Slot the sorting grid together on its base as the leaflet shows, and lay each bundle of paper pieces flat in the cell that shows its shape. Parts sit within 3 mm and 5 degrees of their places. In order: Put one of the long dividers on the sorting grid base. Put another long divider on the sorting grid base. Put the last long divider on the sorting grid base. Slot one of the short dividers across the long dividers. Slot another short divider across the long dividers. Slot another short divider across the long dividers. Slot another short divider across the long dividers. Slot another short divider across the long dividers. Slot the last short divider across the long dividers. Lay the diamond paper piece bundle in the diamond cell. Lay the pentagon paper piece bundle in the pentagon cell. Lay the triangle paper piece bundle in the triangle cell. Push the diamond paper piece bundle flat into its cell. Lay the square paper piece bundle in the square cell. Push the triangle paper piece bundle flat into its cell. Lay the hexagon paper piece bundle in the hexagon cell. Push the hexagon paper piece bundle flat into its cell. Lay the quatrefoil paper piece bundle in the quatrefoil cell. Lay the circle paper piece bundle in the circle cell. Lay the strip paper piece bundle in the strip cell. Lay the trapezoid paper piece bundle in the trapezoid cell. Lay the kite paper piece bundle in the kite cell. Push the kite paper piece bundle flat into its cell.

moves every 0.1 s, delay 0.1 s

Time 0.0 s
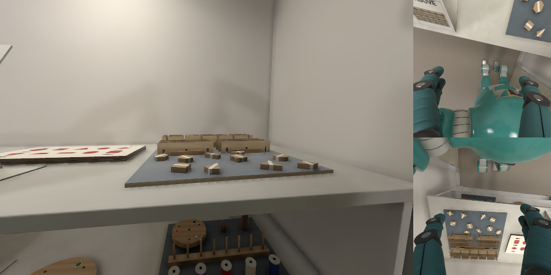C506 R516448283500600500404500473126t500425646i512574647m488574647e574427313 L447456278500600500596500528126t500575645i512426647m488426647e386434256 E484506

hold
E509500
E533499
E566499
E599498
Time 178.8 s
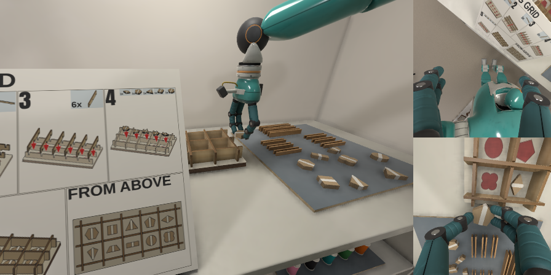C525 R525543351500600500468500595028t500477646i512522647m488522647e592460328 L431454239500600500569500572126t500575645i512426647m488426647e398431182 E454525

R483499505500518500500e486507508
R482499505501519500500
R483500505501519500500
R484499506500518500500
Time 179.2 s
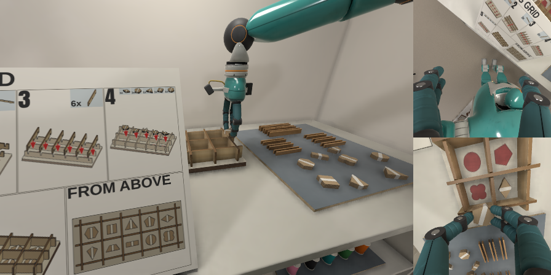C525 R516543353500600500500500600028t500477646i512522647m488522647e584465332 L431454239500600500569500572126t500575645i512426647m488426647e398431183 E454525

R485500506500518500500
R484500506500519500500
R484500506500519500500
R484500506500518500500
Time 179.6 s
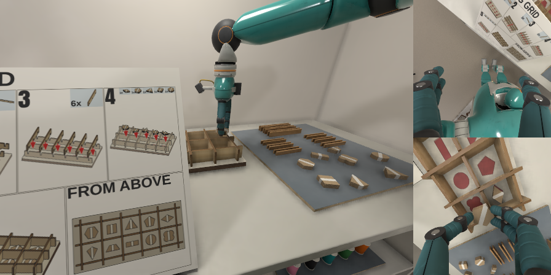C525 R510543356500600500524500597028t500477646i512522647m488522647e580468334 L431454239500600500569500572126t500575645i512426647m488426647e398431183 E454525

R484500506500518500500
R484500506501519500500
R484500506501519500500
R484500506500518500500
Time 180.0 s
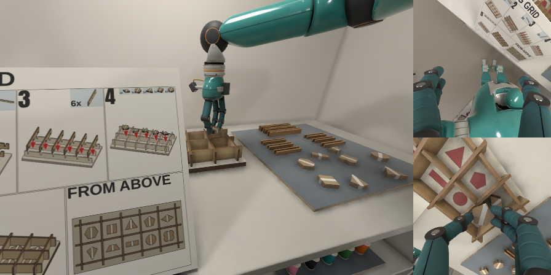C525 R502543358500600500554500584028t500477646i512522647m488522647e572472337 L431454239500600500569500572126t500575645i512426647m488426647e398431183 E454525

R484500506500518501500
R484499506500519501500
R484499506500518500500
R485500506500517500500e483502502
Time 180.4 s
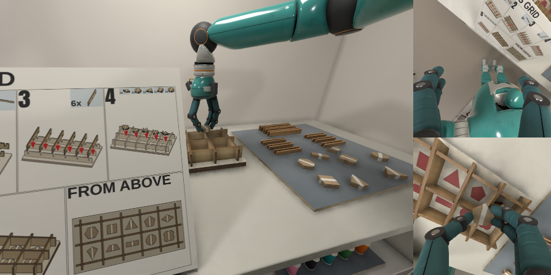C525 R496542361499600500573500569028t500477646i512522647m488522647e567474338 L431454239500600500569500572126t500575645i512426647m488426647e398431183 E454525

R488503506501514500500
R491505505501510500500
R495511501500506500500
R498511501
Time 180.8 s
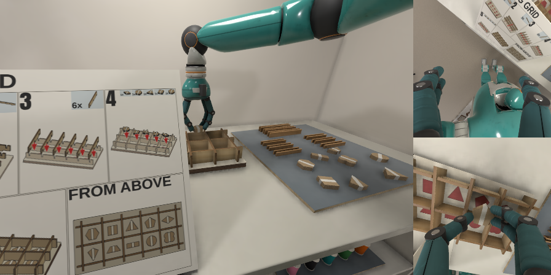C525 R490542366500600500586500552028t500477646i512522647m488522647e560474342 L430452243500600500570500572126t500575645i512426647m488426647e396429186 E454525

R499507500
R500502499
hold
hold
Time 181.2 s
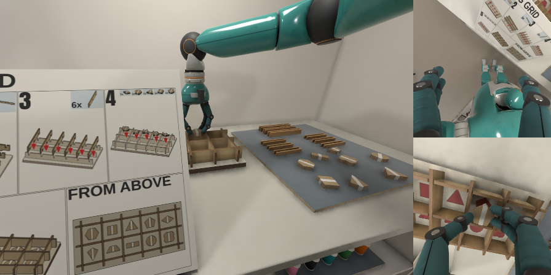C525 R490547363500600500586500550028t500477646i512522647m488522647e560478338 L431454239500600500569500572126t500575645i512426647m488426647e398431182 E454525

R501502501
R502504501500501500500
R502505500
R502505500
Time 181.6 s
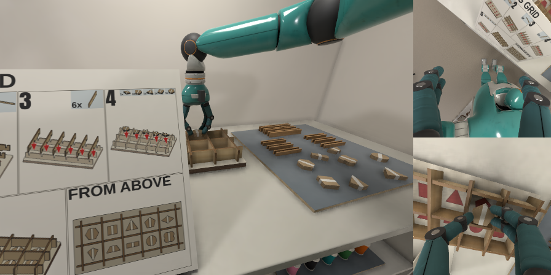C525 R491548363500600500587500550028t500477646i512522647m488522647e561479338 L431454239500600500569500572126t500575645i512426647m488426647e398432182 E454525

R501503500
hold
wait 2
R499500499
hold
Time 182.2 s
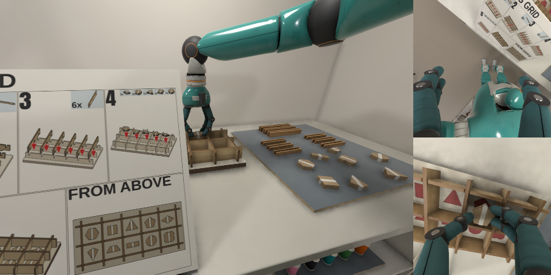C525 R491549363500600500587500550028t500477646i512522647m488522647e561479338 L431454239500600500569500572126t500575645i512426647m488426647e398431182 E454525

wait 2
Rt500502500i500498500m500499500
Rt500501500i500499500m500499500
Rt500498500i500502500m500502500
Rt500497500i500503500m500503500
Rt500496500i500504500m500504500
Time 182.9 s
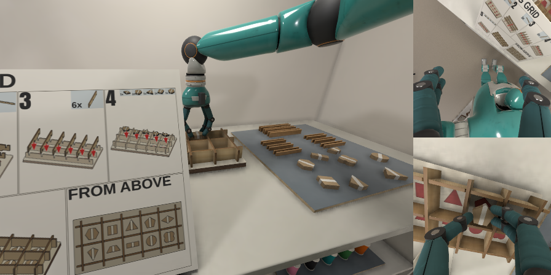C525 R491549363500600500587500550031t500475646i512523647m488523647e561479338 L431454239500600500569500572126t500575645i512426647m488426647e398431182 E454525

Rt500498500
hold
hold
hold
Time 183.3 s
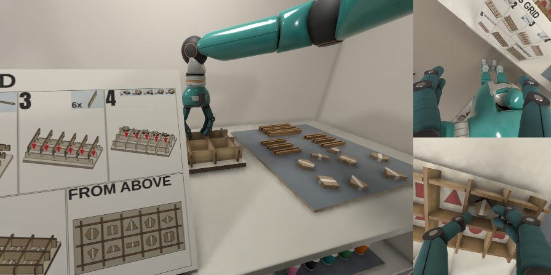C525 R491549363500600500587500550036t500473646i512526647m488526647e561479338 L431454239500600500569500572126t500575645i512426647m488426647e398431182 E454525

hold
R500493500
R502487499
R512486496500498500500
R524490493500496499500
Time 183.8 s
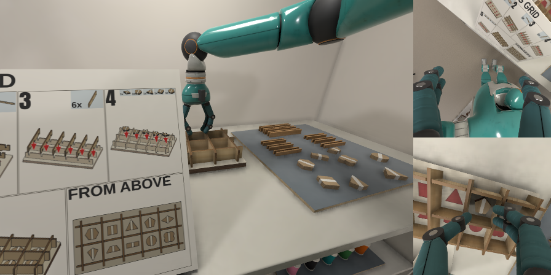C525 R491546363499600501587500550036t500473646i512526647m488526647e561478338 L431454239500600500569500572126t500575645i512426647m488426647e398431182 E454525

R536495490499494500500
R544498487499492500500t500499500
R548499486500491500500
R549500487500491500500
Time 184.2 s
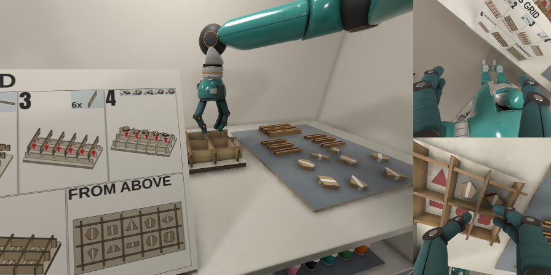C525 R506544359500600500582500557037t500473646i512526647m488526647e576472336 L431454239500600500569500572126t500575645i512426647m488426647e398432182 E454525

R549500487499491500500
R548500486499491500500m500501500
R549500485500491500500
R549500485500491500500
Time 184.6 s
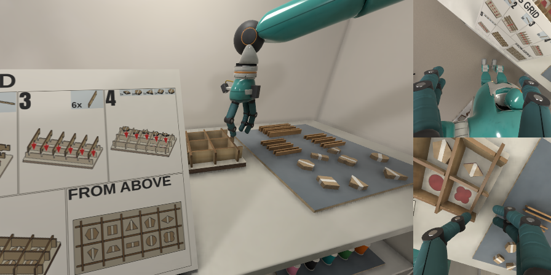C525 R527544353500600500574500568037t500472646i512526647m488527647e593460328 L431454239500600500569500572126t500575645i512426647m488426647e398432182 E454525

R549500486499491499500
R549501487499491499500i500501500
R550501486500491500500
R551501485500491500500e511468471
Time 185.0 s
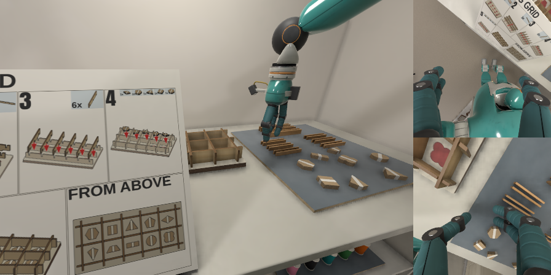C525 R548544347500600500564500577038t500472646i512526647m488527647e602444316 L431454239500600500569500572126t500575645i512426647m488426647e398432182 E454525

R550500485499491500500
R549501486499491500500t500499500
R550502487500491500500
R548502487500491500500
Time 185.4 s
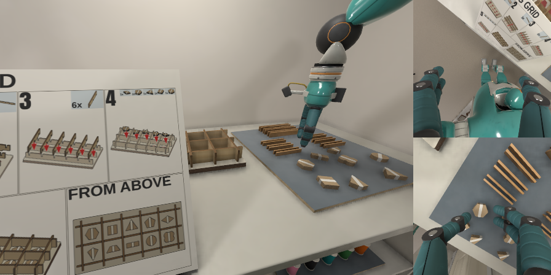C525 R570544340500600500552500585038t500472646i512527647m488527647e606431304 L431454239500600500569500572126t500575645i512426647m488426647e398432182 E454525

R547501486500491500500
R548500486500491499500m500501500
R549500486500491499500e510495479
R549501486500490500500e512500479
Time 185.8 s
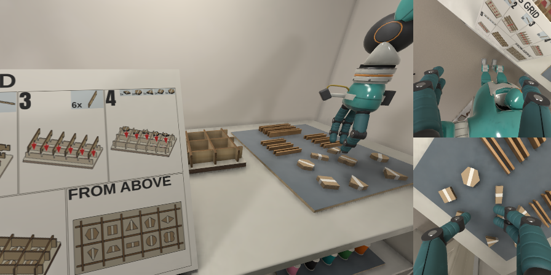C525 R591545335500600500541500591039t500471646i512527647m488527647e608425295 L431454239500600500569500572126t500575645i512426647m488426647e398432182 E454525

R548501486500490500500e512502479
R548501487500491500500t500499500i500501500
R541506488500492500500
R531514490499494499500
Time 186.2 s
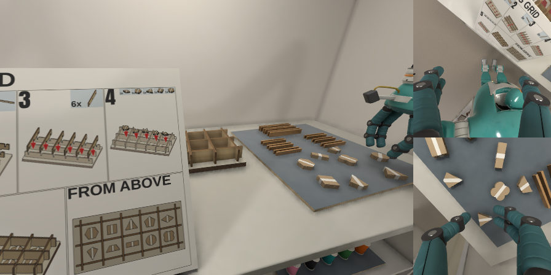C525 R612545329499600500528500596040t500471646i512527647m488528647e613425286 L431454239500600500569500572126t500575645i512426647m488426647e398431183 E454525

R518520495499496499500
R507522499
R501518500
R500513500
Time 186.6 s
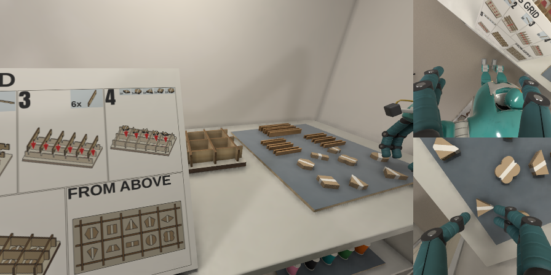C525 R621553326499600500522500598041t500470646i512528647m488528647e616430288 L431454239500600500569500572126t500575645i512426647m488426647e398431182 E454525

R500506500
R500502500
R500500500
hold
R500501500
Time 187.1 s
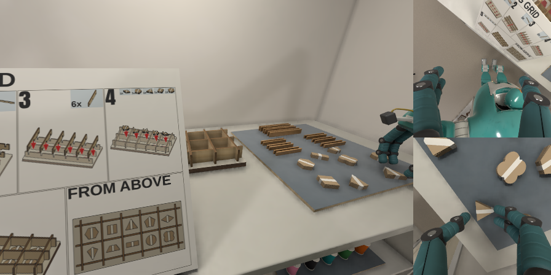C525 R621556326500600500522500598041t500470646i512528647m488528647e616432290 L431454239500600500569500572126t500575645i512426647m488426647e398431182 E454525

R500504500
R500508501
R500509502
R500508501
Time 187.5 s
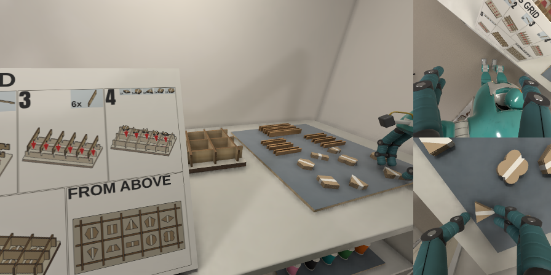C525 R621558326500600500522500598041t500470646i512528647m488528647e616433292 L431454239500600500569500572126t500575645i512426647m488426647e398431183 E454525

R500507500
R499506500
hold
hold
